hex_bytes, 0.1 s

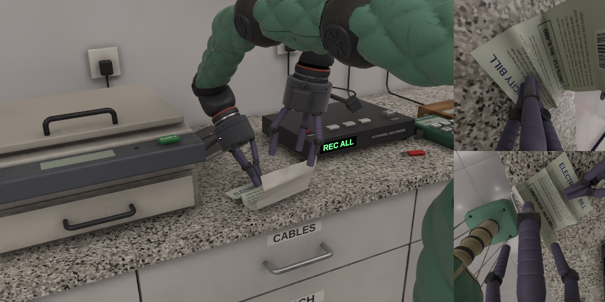R 115 336 803, -20 98 -3, -60 -10 79, 74. L 49 436 888, 41 81 -43, 55 -59 -59, 2. Camera 454, -2 38 93, 100 4 0

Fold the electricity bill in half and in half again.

7E781387983C7EE80963B800800800800800800FFF
